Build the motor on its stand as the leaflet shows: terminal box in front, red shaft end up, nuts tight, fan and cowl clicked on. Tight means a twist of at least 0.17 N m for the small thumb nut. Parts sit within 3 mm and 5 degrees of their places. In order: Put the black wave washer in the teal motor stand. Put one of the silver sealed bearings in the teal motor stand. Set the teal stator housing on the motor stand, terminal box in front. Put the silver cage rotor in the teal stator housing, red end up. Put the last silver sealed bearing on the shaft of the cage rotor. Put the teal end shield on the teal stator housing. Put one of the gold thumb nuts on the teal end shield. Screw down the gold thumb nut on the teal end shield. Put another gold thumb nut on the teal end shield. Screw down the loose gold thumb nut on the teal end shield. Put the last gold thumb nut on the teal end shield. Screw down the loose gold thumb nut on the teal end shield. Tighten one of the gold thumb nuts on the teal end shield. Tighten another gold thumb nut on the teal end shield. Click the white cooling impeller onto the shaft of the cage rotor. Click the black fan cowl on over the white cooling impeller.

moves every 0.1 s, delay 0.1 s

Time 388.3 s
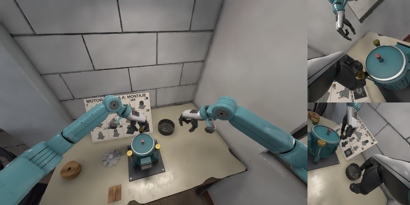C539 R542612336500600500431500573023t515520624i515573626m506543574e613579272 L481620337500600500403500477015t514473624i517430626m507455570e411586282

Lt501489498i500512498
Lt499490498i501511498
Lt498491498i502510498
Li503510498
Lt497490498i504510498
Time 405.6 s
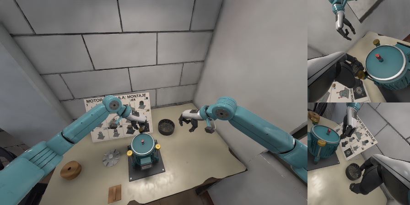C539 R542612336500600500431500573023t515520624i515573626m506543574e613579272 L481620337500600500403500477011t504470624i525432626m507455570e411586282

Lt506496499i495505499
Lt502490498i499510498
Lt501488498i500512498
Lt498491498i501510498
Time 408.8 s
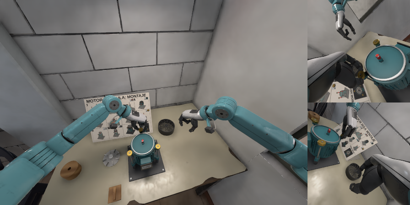C539 R542612336500600500431500573023t515520624i515573626m506543574e613579272 L481620337500600500403500476006t507466624i523436625m507455570e411586282

Lt497503500i503498500
Lt497504500i503497500
Lt499504500i500496500
Lt504505500i495496500
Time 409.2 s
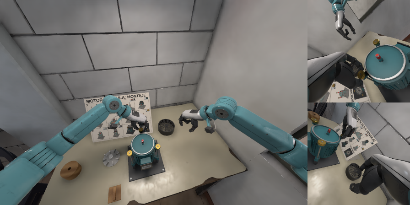C539 R542612336500600500431500573023t515520624i515573626m506543574e613579272 L481620337500600500403499476009t504469624i527434625m507455570e411586282

Lt509504500i491496500
Lt511503500i490497500
Lt508499499i494501499
Lt504494499i498507499
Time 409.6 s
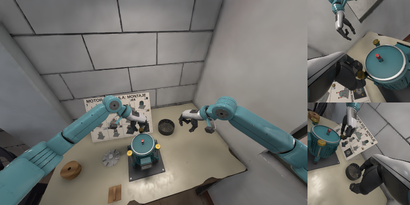C539 R542612336500600500431500573023t515520624i515573626m506543574e613579272 L481620337500600500403500477016t513473624i517429626m507455570e411586282

Lt501489498i500511498
Lt501489498i501511498
Lt498491498i501510498
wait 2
Li502509498
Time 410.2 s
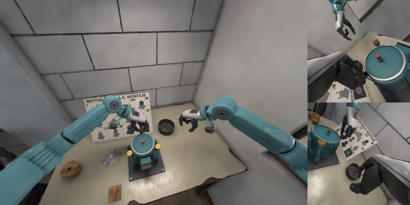C539 R542612336500600500431500573023t515520624i515573626m506543574e613579272 L481620337500600500403500477009t514469624i515434625m507455570e411586282

Lt499491498
Lt498491498i502510498
Li502510498
hold
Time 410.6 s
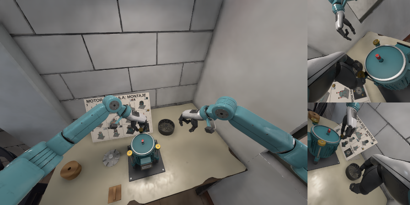C539 R542612336500600500431500573023t515520624i515573626m506543574e613579272 L481620337500600500403500476009t513469624i517434625m507455570e411586282

hold
Lt499502500i501498500
Lt499505500i501495500
hold
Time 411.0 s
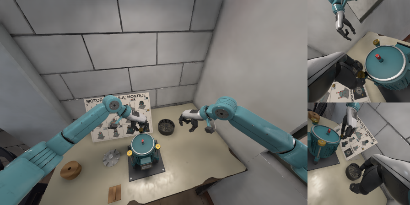C539 R542612336500600500431500573023t515520624i515573626m506543574e613579272 L481620337500600500403500476010t512470624i518433626m507455570e411586282

Lt501504500i499497500
Lt503502500i498499500
Li497499500
Lt503499500i498501500
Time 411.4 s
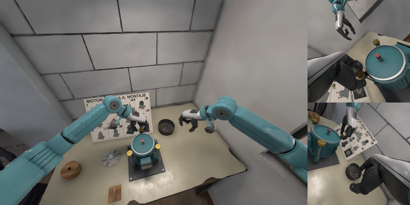C539 R542612336500600500431500573023t515520624i515573626m506543574e613579272 L481620337500600500403500477017t513474624i517430626m507455570e411586282

Lt502495499i499505499
Lt501490498i500510498
Lt501488498i501512498
Lt498490498i501511498
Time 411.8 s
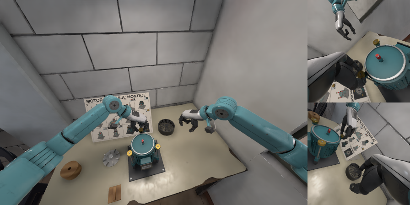C539 R542612336500600500431500573023t515520624i515573626m506543574e613579272 L481620337500600500403500477010t515470623i515433625m507455570e411586282

hold
hold
Li502510498
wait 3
Lt499491498
hold
Lt501493498i501508498
Lt501499499i501502499
Lt500504500i501496500
Lt499505500i500496500
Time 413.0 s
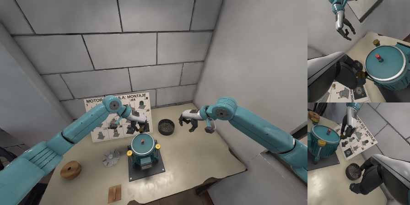C539 R542612336500600500431500573023t515520624i515573626m506543574e613579272 L481620337500600500403500476010t514469624i516434626m507455570e411586282

Lt500504500
L500500500i499498500
Lt501501500
Lt500501500
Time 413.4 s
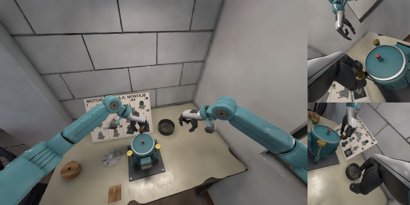C539 R542612336500600500431500573023t515520624i515573626m506543574e613579272 L481620337500600500403500477017t514474624i516429626m507455571e411586282

Li500501500m500500501
Lt501501501m499501504
Lt501501501
Lt501498501i500504500
Lt500495500i499506500
Lt500495500
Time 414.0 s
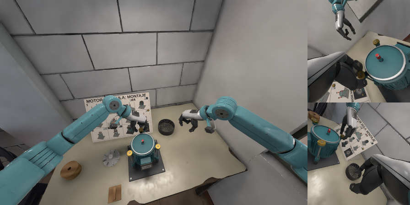C539 R542612336500600500431500573023t515520624i515573626m506543574e613579272 L481620337500600500403500477015t515474625i516432626m506456574e411586282

Lt500495500i500501500
Lt500496500i500500499
Lt500499500i500506499
Lt500496498i501510498m500500498
Lt501492497i502514497m500500497
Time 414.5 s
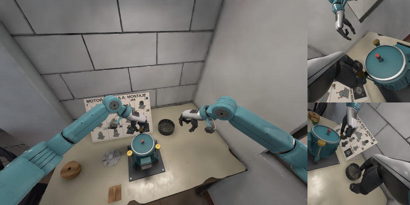C539 R542612336500600500431500573023t515520624i515573626m506543574e613579272 L481620337500600500403500477010t515470625i515433626m506456574e411586282

Li502512497m500500497
Lm500500497
Lm500500497
Lm500500497
Lm500500497
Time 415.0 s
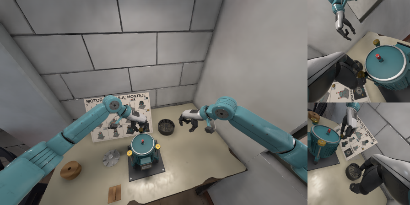C539 R542612336500600500431500573023t515520624i515573626m506543574e613579272 L481620337500600500403500477009t515470624i516435626m506456569e411586282

hold
Lm500500497
hold
Lm500500497
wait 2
Lm500499499
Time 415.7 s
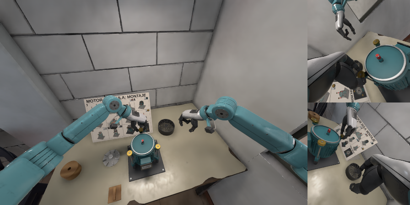C539 R542612336500600500431500573023t515520624i515573626m506543574e613579272 L481620337500600500403500477009t515470624i516435626m506456564e411586282

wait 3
Li501508498m500500501
Lt500502500i500498500m500500502
Lt500505500i500495500m500500503
hold
Lt501503500i499498500m500500502
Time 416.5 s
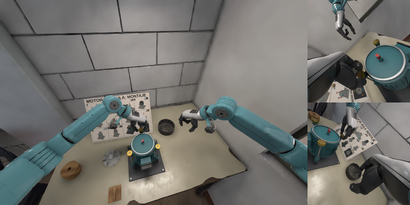C539 R542612336500600500431500573023t515520624i515573626m506543574e613579272 L481620337500600500403500477014t515472624i516431626m506455565e411586282

Lt502501500m500500502
hold
Lt501497500i500504500m500500502
Lt500492499i501509499
Lt500487498i501514498
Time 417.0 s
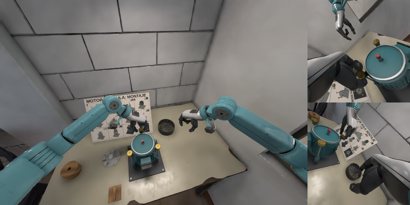C539 R542612336500600500431500573023t515520624i515573626m506543574e613579272 L481620337500600500403500477014t517473624i515431626m506455568e411586282

Lt498488497i502513497m500500501
Lt497490497
Lt497490497i503512497
Lt497489498i504512497
Lt496488498i505513497m500500501
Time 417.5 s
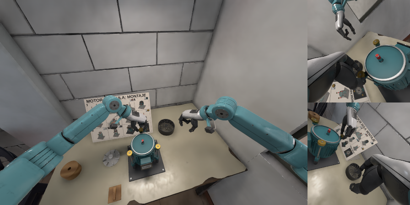C539 R542612336500600500431500573023t515520624i515573626m506543574e613579272 L481620337500600500403500477009t515469624i516434626m506455569e411586282

Lt496487498i505514497
Lt496486497i504514496
Lt498486497i502514496
Lt500486498i500514497
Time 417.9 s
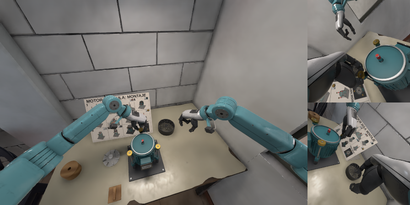C539 R542612336500600500431500573023t515520624i515573626m506543574e613579272 L481620337500600500403500476004t506466624i525437626m506455570e411586282

Lt496498500i502503500
Lt495501500i503500500
Lt495502500i504498499
Lt498504500i501497499
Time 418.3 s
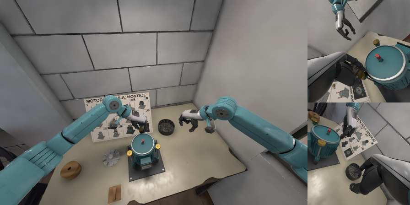C539 R542612336500600500431500573023t515520624i515573626m506543574e613579272 L481620337500600500403500476002t500464624i530439626m506455570e411586282

Lt505507500i495494500
Lt513508500i488492500
Lt516507500i485494500
Lt512502500i489499500
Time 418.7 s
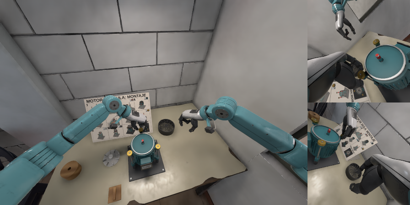C539 R542612336500600500431500573023t515520624i515573626m506543574e613579272 L481620337500600500403500477013t508472624i522432626m506455570e411586282

Lt506495499i495506500
Lt502489498i500512499
Lt501487497i502514497
Lt498490498
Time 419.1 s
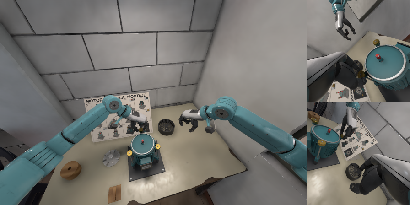C539 R542612336500600500431500573023t515520624i515573626m506543574e613579272 L481620337500600500403500477009t516469624i515434626m506455570e411586282

Li503512497
Lt497489497i504512497
Lt496488497i505513497
Lt496487497i505513496
Lt496486497i504514496
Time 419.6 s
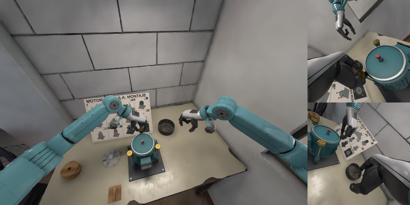C539 R542612336500600500431500573023t515520624i515573626m506543574e613579272 L481620337500600500403500477009t513469624i519434626m506455570e411586282

Lt498486498i503514496
Lt500486498i501514497
hold
Lt497500500i503502500
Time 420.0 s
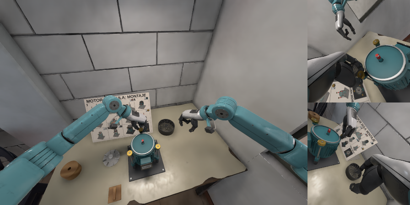C539 R542612336500600500431500573023t515520624i515573626m506543574e613579272 L481620337500600500403500476002t504464624i527439626m506455570e411586282

Lt495503500i504499499
Li503497499
Lt502506500i498494500
Lt510508500i491492500
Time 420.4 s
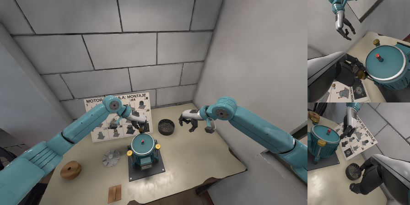C539 R542612336500600500431500573023t515520624i515573626m506543574e613579272 L481620337500600500403500476003t499465624i531439625m506455570e411586282

Lt515508500i485493500
Lt514504500i487497500
Lt509498500i493503500
Lt504491499i499510499
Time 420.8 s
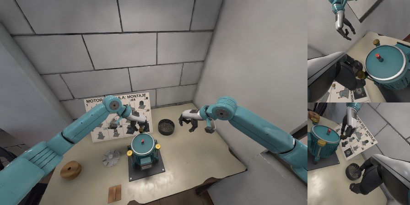C539 R542612336500600500431500573023t515520624i515573626m506543574e613579272 L481620337500600500403500477015t513473624i517430626m506455570e411586282

Lt501487498i501514498
Lt498489497i502513497
Lt497490497
Lt496490497i503512497
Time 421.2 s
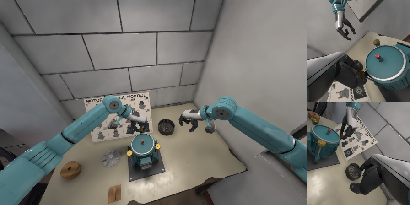C539 R542612336500600500431500573023t515520624i515573626m506543574e613579272 L481620337500600500403500477009t517469624i515434626m506455570e411586282

Lt496489497i504512497
Lt496488497i505513496
Lt496487498i504513497
Lt497486498i503514497
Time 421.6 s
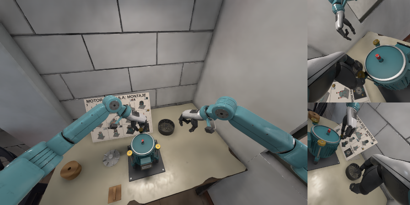C539 R542612336500600500431500573023t515520624i515573626m506543574e613579272 L481620337500600500403500477008t511468624i520435626m506455570e411586282

Lt499486498i502514497
Lt501486498i501514497
Lt496498500i503503500
Lt495501500i504500500
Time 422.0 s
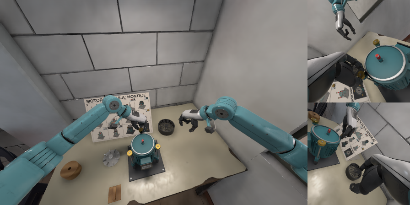C539 R542612336500600500431500573023t515520624i515573626m506543574e613579272 L481620337500600500403500476002t504464624i527439626m506455570e411586282

Lt495502499i504498499
Lt499505499i500496499
Lt507508500i494493500
Lt514509500i487492500
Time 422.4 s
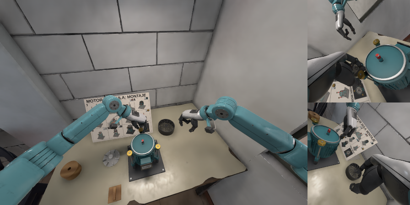C539 R542612336500600500431500573023t515520624i515573626m506543574e613579272 L481620337500600500403500476004t499466624i531438626m506455570e411586282

Lt515506500i485494500
Lt511501500i490500500
Lt505494499i496507499
Lt502488498i501513498
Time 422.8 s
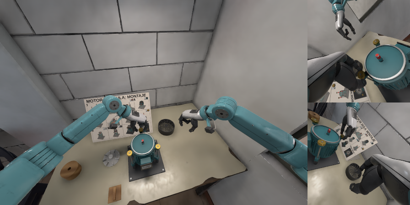C539 R542612336500600500431500573023t515520624i515573626m506543574e613579272 L481620337500600500403500477016t515473624i516430626m506455570e411586282

Lt501487497i502513497
Lt498490498i502512497
Lt497490498i503512497
Lt496489498i504512497
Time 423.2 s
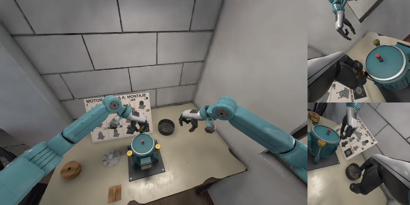C539 R542612336500600500431500573023t515520624i515573626m506543574e613579272 L481620337500600500403500477009t517469624i515434626m506455570e411586282

Lt495488497i504513497
Lt495487497i504514497
Lt496487497i504514496
Lt498486498i503514497
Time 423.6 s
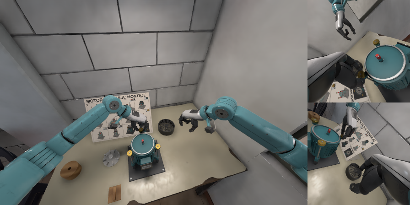C539 R542612336500600500431500573023t515520624i515573626m506543574e613579272 L481620337500600500403500476007t510468624i521435626m506455570e411586282

Lt499486498i501514496
hold
Lt495499500i504502500
Lt493502500i505500500
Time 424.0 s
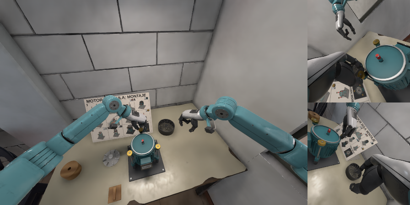C539 R542612336500600500431500573023t515520624i515573626m506543574e613579272 L481620337500600500403500476002t505464624i527438626m506455570e411586282

Lt496503499i503498499
Lt503506499i497494499
Lt511508500i489492500
Lt515508500i485493500
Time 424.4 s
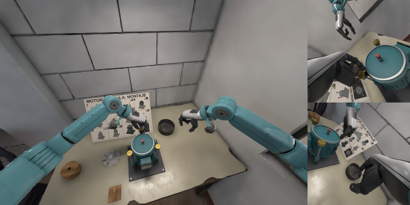C539 R542612336500600500431500573023t515520624i515573626m506543574e613579272 L481620337500600500403500476006t500467624i530437625m506455570e411586282

Lt513503500i488498500
Lt507497499i494504500
Lt503490498i499511499
Lt501487498i501514498
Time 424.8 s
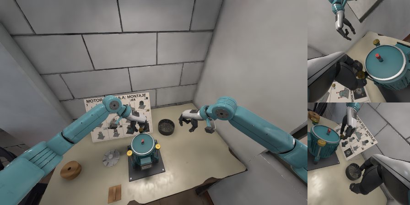C539 R542612336500600500431500573023t515520624i515573626m506543574e613579272 L481620337500600500403500477014t516473624i515431626m506455570e411586282

Lt498490498
Lt497490498i502512497
Lt497490497i504512496
Lt497489497i505512496
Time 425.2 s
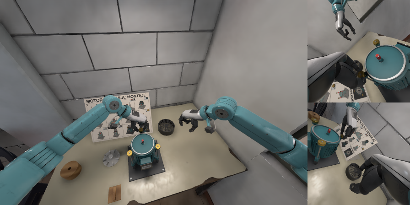C539 R542612336500600500431500573023t515520624i515573626m506543574e613579272 L481620337500600500403500477009t515469624i515434626m506455570e411586282

Lt496488497i505513496
Lt495487498i505513497
Lt495486498i504514497
Lt496486498i502515497
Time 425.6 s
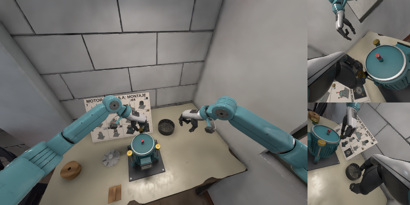C539 R542612336500600500431500573023t515520624i515573626m506543574e613579272 L481620337500600500403500476007t511468624i522435626m506455570e411586282

Lt499486497
Lt494499500i503501500
Lt493504500i505495500
Lt494505500i505494500
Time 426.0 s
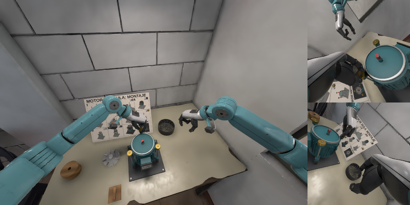C539 R542612336500600500431500573023t515520624i515573626m506543574e613579272 L481620337500600500403500476000t504462624i527443625m506455570e411586282

Lt500506500i500493500
Lt508508500i492492501
Lt515508500i486493501
Lt515506500i486496500
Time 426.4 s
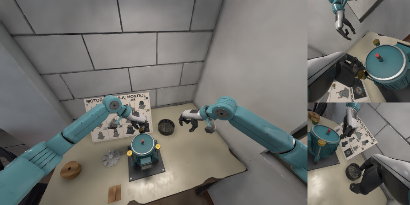C539 R542612336500600500431500573023t515520624i515573626m506543574e613579272 L481620337500600500403500477008t502468624i528434626m506455570e411586282

Lt510500499i492502499
Lt504493498i497508498
Lt501487498i501513498
Lt498489498i502513498
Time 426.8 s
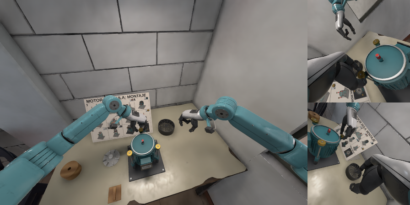C539 R542612336500600500431500573023t515520624i515573626m506543574e613579272 L481620337500600500403500477012t516471623i515433625m506455570e411586282

hold
Lt497493498i502508498
Lt497492498i503509497
Lt497491498i505509497
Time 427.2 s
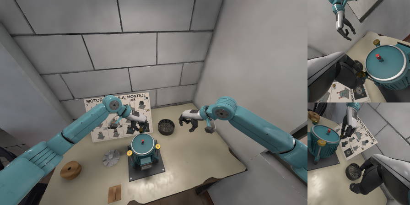C539 R542612336500600500431500573023t515520624i515573626m506543574e613579272 L481620337500600500403500477004t513466623i516438626m506455570e411586282

Lt496490498i505510497
Lt497489498i505511497
Lt499489499
Lt500490499i501510498
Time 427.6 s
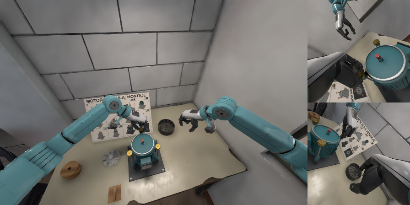C539 R542612336500600500431500573023t515520624i515573626m506543574e613579272 L481620337500600500403500477000t506463623i524441625m506455570e411586282

Lt496501501i504500501
Lt495503500i505497501
Lt494505500i505495500
Lt498506500i502494500
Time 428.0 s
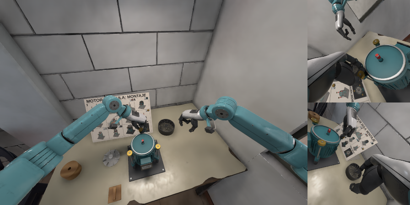C539 R542612336500600500431500573023t515520624i515573626m506543574e613579272 L481620337499600500403499477000t501463624i530441626m506455570e411586282

Lt504508500i495492500
Lt512508500i488492500
Lt516507500i485494500
Lt512502500i489499500
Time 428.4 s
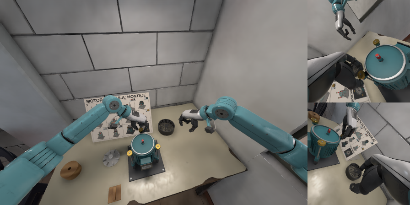C539 R542612336500600500431500573023t515520624i515573626m506543574e613579272 L481620337500600500403500477013t508472624i523432626m506455570e411586282

Lt506495499i495505499
Lt502489498i500512498
Lt501487498i502514498
Lt498490498
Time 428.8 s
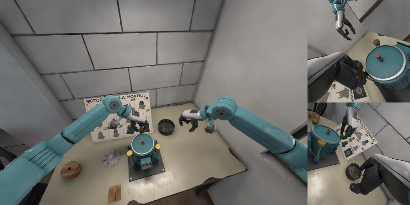C539 R542612336500600500431500573023t515520624i515573626m506543574e613579272 L481620337500600500403500477007t516468623i515436625m506455570e411586282

Lt497493498
Lt497493498i503509498
Lt496492498i504509497
Lt496491498i505510497
Lt496490498i504510497
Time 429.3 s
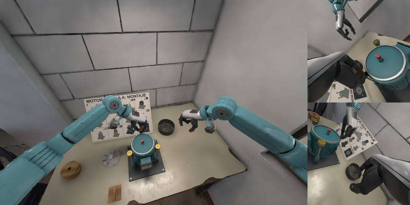C539 R542612336500600500431500573023t515520624i515573626m506543574e613579272 L481620337500600500403500477004t513466623i518438626m506455570e411586282

Lt497489498i504511497
Lt499489499i502511498
hold
Lt495502501i504499501
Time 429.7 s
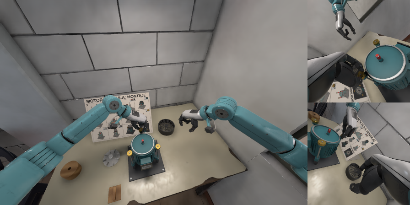C539 R542612336500600500431500573023t515520624i515573626m506543574e613579272 L481620337500600500403500476000t505462623i526442625m506455570e411586282

Lt494505500i505495500
Lt495506500i504494500
Lt502508500i499492500
Lt510509500i491492500
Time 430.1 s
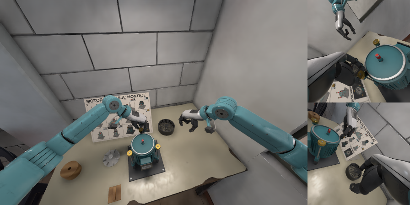C539 R542612336500600500431500573023t515520624i515573626m506543574e613579272 L481620337500600500403500477002t499465624i531439626m506455570e411586282

Lt516508500i486493500
Lt514504500i487497500
Lt508498499i493502499
Lt503491499i498509499
